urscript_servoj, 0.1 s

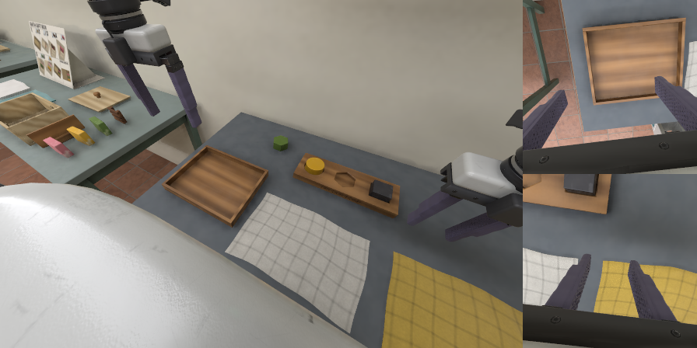R joints 88 46 -75 113 89 -101 67, 431 -191 116, 9 -1 -100, -1 -100 0, 55. L joints -3 114 17 107 119 -91 26, 369 407 220, 5 -6 -100, 4 -100 6, 128. Torso joints 336. Base. Camera 137 37 451, 56 31 -76, 48 -88 0
servoj([1.5306, 0.8064, -1.3113, 1.9779, 1.5553, -1.7647, 1.1707]) # right
rq_move(145) # right
servoj([-0.0476, 1.9948, 0.2966, 1.8736, 2.0846, -1.5941, 0.4455]) # left
rq_move(0) # left
set_torso([0.336])
set_base([0.000, 0.000, 0.0000])

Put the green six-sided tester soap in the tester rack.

servoj([1.5334, 0.8051, -1.3099, 1.9766, 1.5576, -1.7675, 1.1712]) # right
servoj([0.0495, 1.9278, 0.2103, 1.8351, 2.0687, -1.5891, 0.4105]) # left
set_torso([0.335])
set_base([0.000, 0.000, 0.0001])
